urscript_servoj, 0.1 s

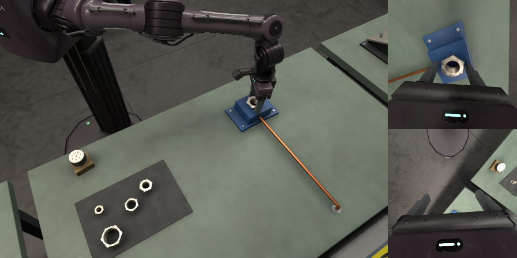R joints 147 8 -103 94 -84 56 172, 375 24 1197, 0 0 -100, 0 100 0, 110. L joints -21 105 -124 52 71 31 -113, -45 780 917, 0 0 -100, -90 -43 0, 68. Torso joints 700. Base. Camera 598 789 1642, -52 -20 -83, -35 94 0
servoj([2.5630, 0.1413, -1.7896, 1.6383, -1.4616, 0.9733, 3.0100]) # right
rq_move(0) # right
servoj([-0.3747, 1.8340, -2.1630, 0.9163, 1.2346, 0.5477, -1.9692]) # left
rq_move(98) # left
set_torso([0.700])
set_base([0.000, 0.000, 0.0000])

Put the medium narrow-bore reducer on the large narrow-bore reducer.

servoj([2.5630, 0.1428, -1.7898, 1.6393, -1.4616, 0.9731, 3.0096]) # right
servoj([-0.3753, 1.8680, -2.1533, 0.9546, 1.2214, 0.5584, -1.9133]) # left
set_base([0.000, 0.000, -0.0002])
